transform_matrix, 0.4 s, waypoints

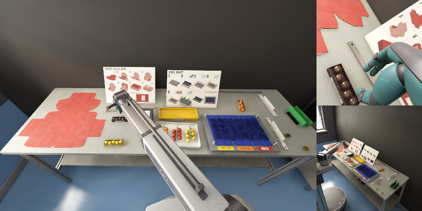R 683 472 111, 0 -1 -100, 83 56 -1, 34, tips 15 23 122, 23 72 123, 6 73 123, -9 31 78, -18 32 70. Base. Head 1 46. Camera 34 175 832, 70 2 -72, 3 -100 0
matrix: -0.561 0.828 -0.004 0.683 0.828 0.561 -0.008 0.472 -0.004 -0.008 -1.000 0.111; gripper: 0.034; thumb: 0.015 0.023 0.122; index: 0.023 0.072 0.123; middle: 0.006 0.073 0.123; ring: -0.009 0.031 0.078; little: -0.018 0.032 0.070
base: 0.000 0.000 0.000
head: 0.025 0.800

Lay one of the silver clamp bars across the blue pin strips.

matrix: -0.118 0.993 0.001 0.762 0.993 0.118 -0.002 0.511 -0.002 0.001 -1.000 0.111; gripper: 0.035; middle: 0.007 0.073 0.123; little: -0.017 0.032 0.071
head: 0.027 0.800
